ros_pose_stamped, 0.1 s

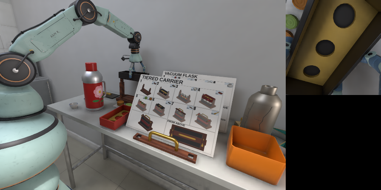R 590 -276 1076, 12 -4 -99, 96 -24 12, 104, tips 0 -79 146, 35 35 147, -39 34 149. Base. Camera -342 -585 1238, 91 25 -32, 27 -96 3
pose: {position: {x: 0.5903, y: -0.2757, z: 1.0762}, orientation: {x: 0.786, y: 0.615, z: 0.035, w: 0.050}}
gripper: {position: 0.1044}
thumb: {thumb_x: 0.0000, thumb_y: -0.0794, thumb_z: 0.1458}
index: {index_x: 0.0345, index_y: 0.0346, index_z: 0.1466}
middle: {middle_x: -0.0394, middle_y: 0.0344, middle_z: 0.1494}
base: {forward: 0.0000, left: 0.0000, turn_left: 0.000}

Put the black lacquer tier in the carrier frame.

pose: {position: {x: 0.5885, y: -0.2768, z: 1.0738}, orientation: {x: 0.786, y: 0.614, z: 0.039, w: 0.050}}
gripper: {position: 0.0895}
thumb: {thumb_x: 0.0000, thumb_y: -0.0534, thumb_z: 0.1513}
index: {index_x: 0.0212, index_y: 0.0123, index_z: 0.1427}
middle: {middle_x: -0.0286, middle_y: 0.0170, middle_z: 0.1484}
base: {forward: 0.0001, left: 0.0000, turn_left: 0.000}
